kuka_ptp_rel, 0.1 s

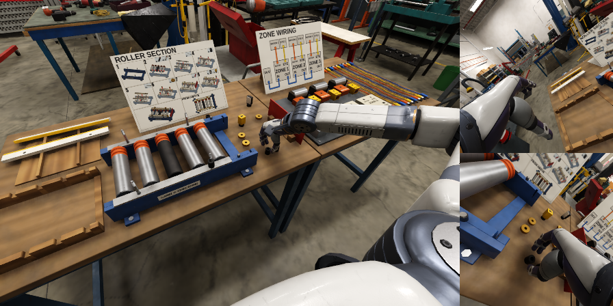R joints 83 81 -100 111 56 -45 46, 520 -401 40, 0 0 -100, 100 -1 0, 32, tips 15 23 124, 23 70 126, 6 70 125, -10 41 66, -21 39 59. L joints 97 99 -58 129 80 -67 35, 441 395 375, 42 0 -91, -91 0 -42, 96, tips 15 12 123, 21 -106 124, 4 -106 125, -13 -107 122, -28 -104 102. Torso joints 686. Base. Camera 121 -36 548, 61 -31 -72, -45 -89 0

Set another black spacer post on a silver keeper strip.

R: PTP_REL {A1 0.41, A2 0.18, A3 0.31, A4 0.16, A5 0.64, A6 -0.51, A7 -0.53}
L: PTP_REL {A1 0.98, A2 -0.94, A3 0.69, A4 -0.80, A5 0.71, A6 -1.61, A7 -0.36}
SET_torso({t1 -7.9})
